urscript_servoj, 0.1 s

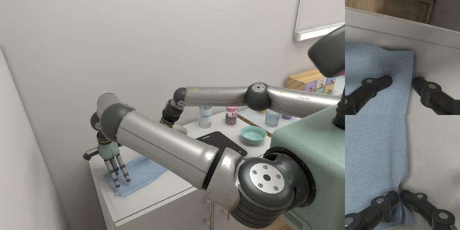R joints 92 -21 -113 28 -49 32 146, 673 227 826, 11 48 -87, 98 10 18, 0, tips 0 -13 145, 23 87 141, 0 4 148, -23 87 141. L joints 108 34 -133 58 -69 30 -59, 656 411 826, 0 -1 -100, 99 13 0, 23, tips 0 21 145, 23 -100 132, 0 -20 146, -23 -96 135. Torso joints 608. Camera -175 542 1510, 78 -39 -49, -48 -88 -5
servoj([1.6144, -0.3604, -1.9702, 0.4914, -0.8498, 0.5631, 2.5555]) # right
rq_move(255) # right
set_thumb([0.000, -0.013, 0.145]) # right
set_index([0.023, 0.087, 0.141]) # right
set_middle([0.000, 0.004, 0.148]) # right
set_ring([-0.023, 0.087, 0.141]) # right
servoj([1.8937, 0.5924, -2.3191, 1.0101, -1.2112, 0.5200, -1.0291]) # left
rq_move(209) # left
set_thumb([0.000, 0.021, 0.145]) # left
set_index([0.023, -0.100, 0.132]) # left
set_middle([0.000, -0.020, 0.146]) # left
set_ring([-0.023, -0.096, 0.135]) # left
set_torso([0.608])

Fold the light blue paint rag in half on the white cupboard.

set_thumb([0.000, 0.006, 0.136]) # right
set_middle([0.000, -0.025, 0.130]) # right
rq_move(201) # left
set_thumb([0.000, 0.023, 0.145]) # left
set_index([0.023, -0.102, 0.130]) # left
set_middle([0.000, -0.021, 0.147]) # left
set_ring([-0.023, -0.104, 0.127]) # left
